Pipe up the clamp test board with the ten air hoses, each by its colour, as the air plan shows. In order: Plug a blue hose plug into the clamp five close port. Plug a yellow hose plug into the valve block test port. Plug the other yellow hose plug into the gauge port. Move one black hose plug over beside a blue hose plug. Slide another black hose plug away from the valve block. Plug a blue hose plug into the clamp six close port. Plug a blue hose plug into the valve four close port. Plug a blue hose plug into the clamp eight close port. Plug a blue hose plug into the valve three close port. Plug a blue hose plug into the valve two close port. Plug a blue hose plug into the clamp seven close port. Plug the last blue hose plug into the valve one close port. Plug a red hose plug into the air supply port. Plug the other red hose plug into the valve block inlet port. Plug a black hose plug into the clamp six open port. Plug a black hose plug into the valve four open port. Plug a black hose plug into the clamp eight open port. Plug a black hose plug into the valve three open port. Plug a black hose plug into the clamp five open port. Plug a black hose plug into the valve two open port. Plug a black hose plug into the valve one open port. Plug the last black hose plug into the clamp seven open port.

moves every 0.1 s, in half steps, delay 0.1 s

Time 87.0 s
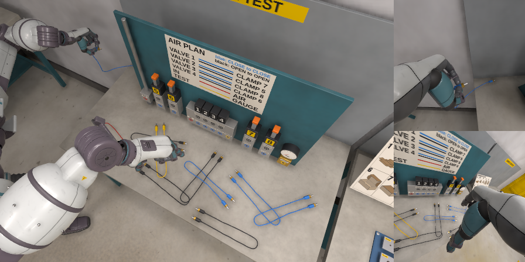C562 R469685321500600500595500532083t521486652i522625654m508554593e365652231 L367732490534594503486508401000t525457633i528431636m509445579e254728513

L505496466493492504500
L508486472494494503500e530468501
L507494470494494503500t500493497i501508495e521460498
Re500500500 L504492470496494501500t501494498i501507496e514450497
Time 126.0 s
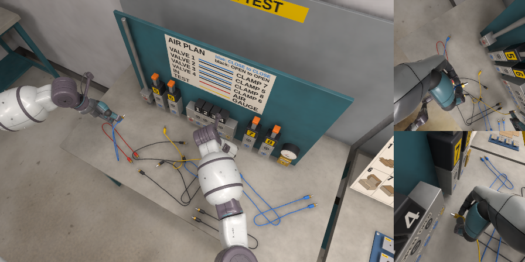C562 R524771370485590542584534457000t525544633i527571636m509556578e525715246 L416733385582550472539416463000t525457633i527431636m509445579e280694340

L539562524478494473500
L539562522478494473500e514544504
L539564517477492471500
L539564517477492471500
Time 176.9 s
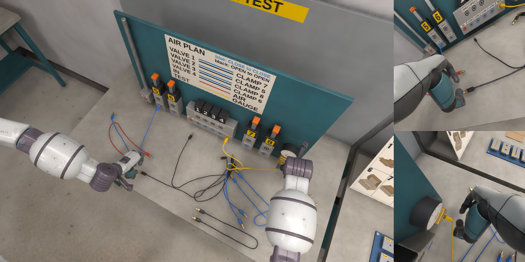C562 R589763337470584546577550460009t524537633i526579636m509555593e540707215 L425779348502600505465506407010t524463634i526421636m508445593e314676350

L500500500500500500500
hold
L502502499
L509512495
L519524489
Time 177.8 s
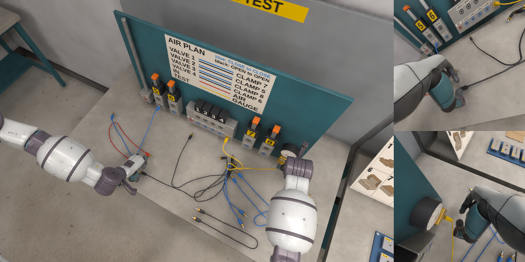C562 R589763337470584546577550460009t524537633i526579636m509555593e540708215 L429785345503600505465506407010t524463634i526421636m508445593e321681352

L500522500
L499520503
hold
hold
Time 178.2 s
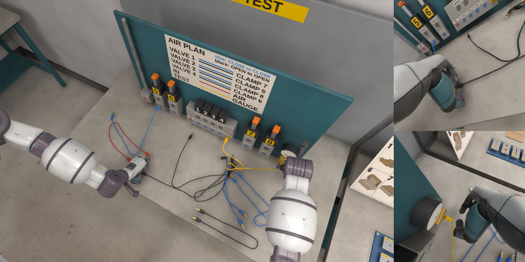C562 R589763337470584546577550460009t524537633i526579636m509555593e540708215 L429789345503600505465506407010t524463633i526421636m508445593e322683352

hold
Lt500498500i500502500
Lt500495500i500506500
hold
Li500506500
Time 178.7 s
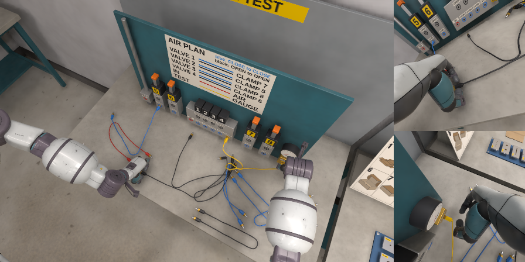C562 R589763337470584546577550460009t524537633i526579636m509555593e540708215 L429789345503600505465506407005t524460633i527424636m508445593e322683352

Lt500498500i501505500
Lt500502500i500501500
Lt500500499i500502499m500500499
Lt500499498i500502498m500501496
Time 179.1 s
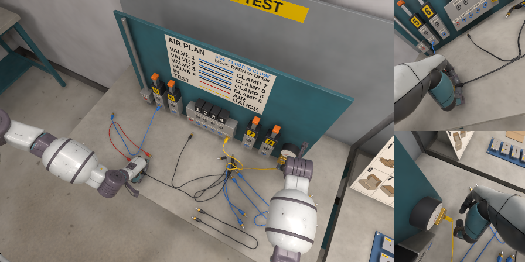C562 R589763337470584546577550460009t524537633i526579636m509555593e540708215 L429789345503600505465506407002t524459633i527428636m508445593e321683352

hold
Lt501496499i501503499m500500496
L500494500m500500496
L500486500m500500496e499486498
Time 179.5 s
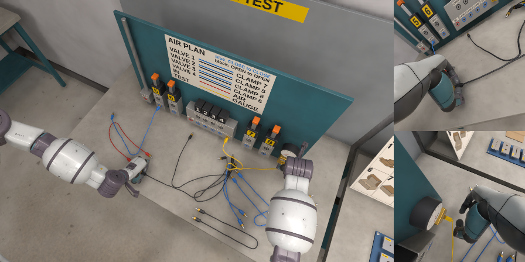C562 R589763337470584546577550460009t524537633i526579636m509555593e540708215 L429789345503600505465506407001t524459632i527428635m508446588e321683352

L499480503i500503499m500500496
L499478503i500503499m500500496
L499482503
L501480502m500499497
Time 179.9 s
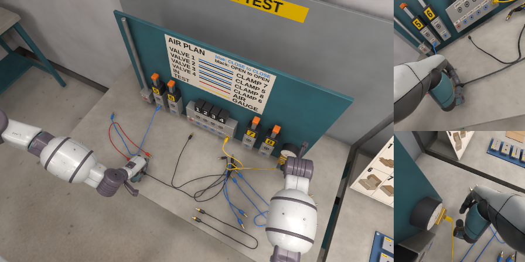C562 R589763337469584546577550460009t524537633i526579636m509555593e540707216 L429786345503600505465506407000t525457632i527429635m508446583e320680352

L501486502
Li501503499
hold
L500500500
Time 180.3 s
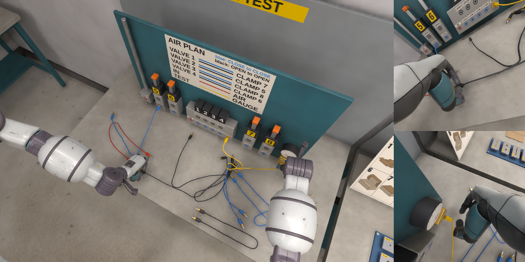C562 R589763337470584546577550460009t524537633i526579636m509555593e540707216 L429783346503600505465506407000t525457632i527429635m508445581e320680351

L498500501t500496499i500504498
L486498503t500493498i500507497
L471496509t500492497i501508496m500500499e469492494
L458494514t501492497
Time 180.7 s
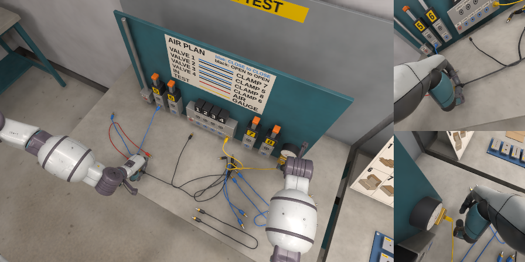C562 R589763337469584546577550460009t524537633i526579636m509555593e540707216 L428783346503600505465506407000t524457633i527430636m508445581e317679351

L451494516t501491496i502509495m500499499
L445498512m500499499e429516487
Re503506501 L446494514e422528484
L446494514
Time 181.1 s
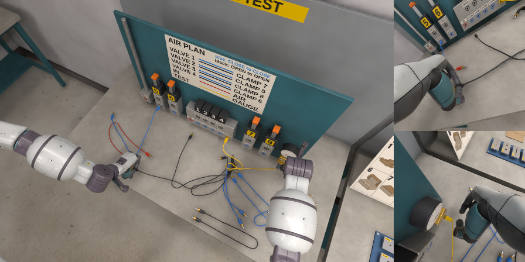C562 R589763337469584546577550460009t524537633i526579636m509555593e540707216 L418782349503600505465506407000t525457633i527430636m508444579e303681348

L446494514
L450488516
L448496513
L449498512
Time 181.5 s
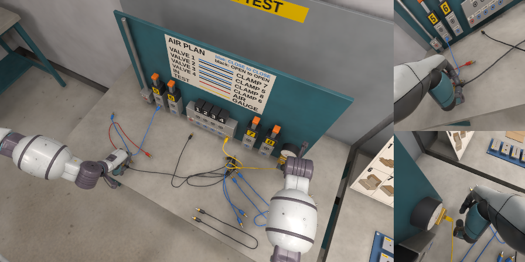C562 R589763337470584546577550460009t524537633i526579636m509555593e540707215 L407781352503600505465506407000t525456633i527430636m508444579e289683344

L454498512e438524475
Re499500503 L464498509
L473500506e466516484
Re498490501
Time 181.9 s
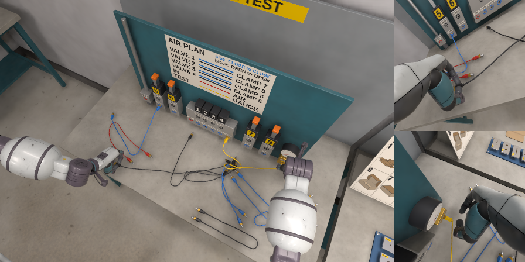C562 R589763337469584546577550460009t524537633i526579636m509555593e540707216 L398780354503600505465506407000t525456633i527430636m508444579e279685340

L494508497e492512498
hold
hold
hold
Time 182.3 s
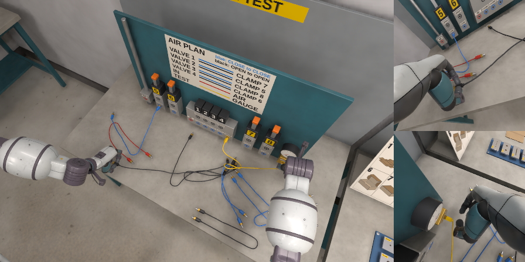C562 R589763337469584546577550460009t524537633i526579636m509555593e540708215 L398780354503600505465506407000t525456633i527430636m508444579e278687339

hold
L498502501
L498502501
hold
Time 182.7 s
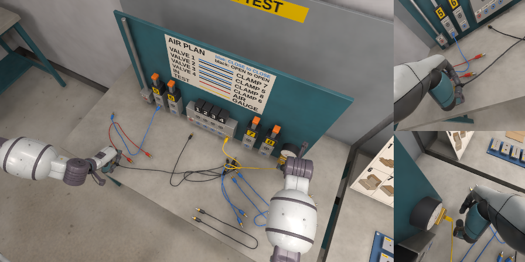C562 R589763337470584546577550460009t524537633i526579636m509555593e540708215 L397780354503600505465506407000t525456633i527430636m508444579e278687339

hold
hold
hold
hold
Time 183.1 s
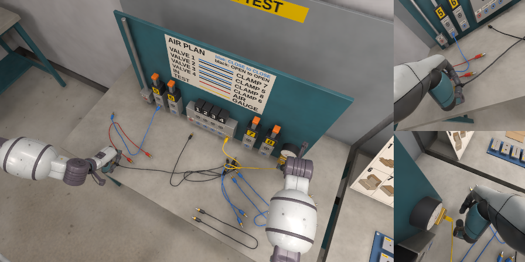C562 R589763337470584546577550460009t524537633i526579636m509555593e540708215 L397780354503600505465506407000t525456633i527430636m508444579e278687339

hold
hold
hold
hold
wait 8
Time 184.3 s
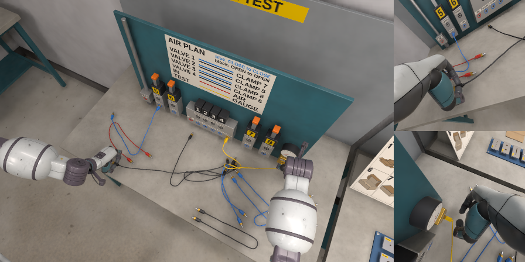C562 R589763337470584546577550460009t524537633i526579636m509555593e540708215 L397780354503600505465506407000t525456633i527430636m508444579e278687339

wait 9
L489500504
L477500508
L466500512
L460500515
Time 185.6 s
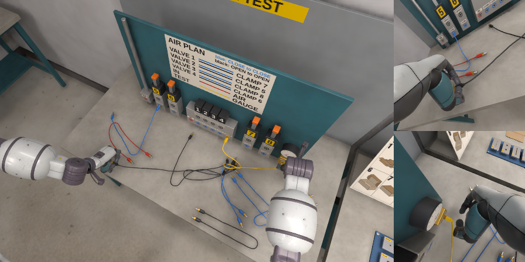C562 R589763337469584546577550460009t524537633i526579636m509555593e540708215 L395780355503600505465506407000t525456633i527430636m508444579e274688337

L458500519e455502472
L458498519
L461498517
L463502516
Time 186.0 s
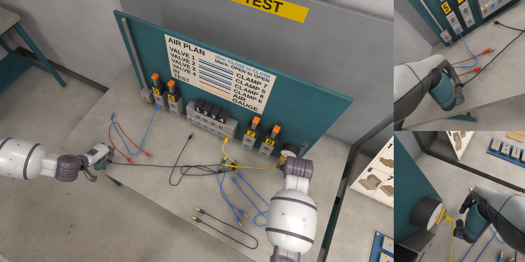C562 R589763337469583546577550460009t524537633i526579636m509555593e540708215 L386780359503600505465506407000t525456633i528430636m508444579e265688331

L473500513e467516477
Re499496503 L480498509
Le484512488
hold
